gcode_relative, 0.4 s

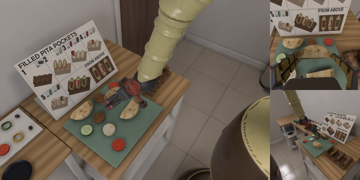R 609 263 892, 56 13 -82, 22 -98 0, 122. Camera 107 531 1635, 50 -38 -78, -60 -80 0

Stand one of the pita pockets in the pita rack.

G91 G1 X2.1 Y-17.1 Z11.9 A3.8 B7.2 C-5.4 S117.0
